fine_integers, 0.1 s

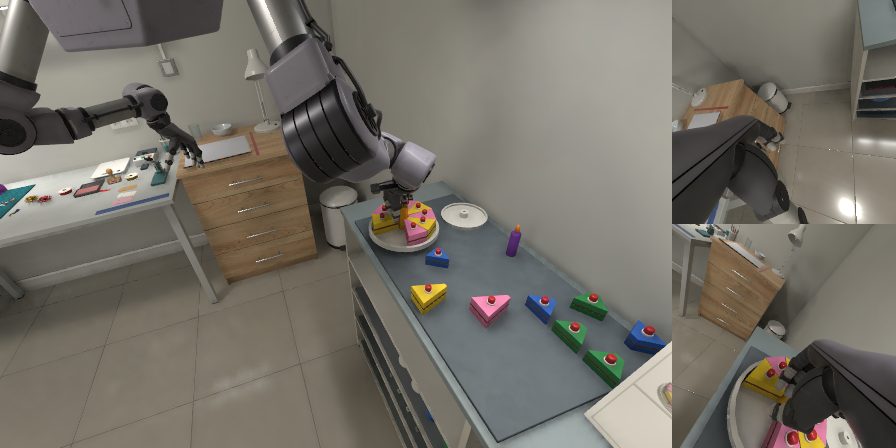R 252 -364 114, 3 1 -100, 82 56 3, 16, tips 15 32 125, 22 63 125, 5 62 125, -11 40 66, -27 38 59. L 167 304 212, -33 4 -94, -94 5 34, 96, tips 15 12 123, 26 -105 124, 5 -106 125, -16 -106 122, -40 -102 103. Base. Camera -419 -599 604, 69 43 -58, 46 -88 -11
25151,-36353,11422,14542,27562,404,1592,1530,3156,12457,2186,6281,12524,500,6216,12491,-1133,4028,6580,-2712,3796,5936,16707,30450,21241,19891,-21060,-3870,9600,1502,1198,12309,2592,-10543,12444,500,-10619,12530,-1612,-10633,12168,-3972,-10202,10318,0,0,0

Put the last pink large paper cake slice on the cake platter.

23589,-38651,11322,18326,25163,343,1631,1536,3131,12464,2161,6317,12528,500,6209,12493,-1156,4069,6562,-2739,3790,5946,16707,30462,21247,19898,-21070,-3885,9600,1500,1194,12310,2592,-10540,12445,500,-10616,12531,-1612,-10633,12168,-3972,-10201,10319,-14,-13,0
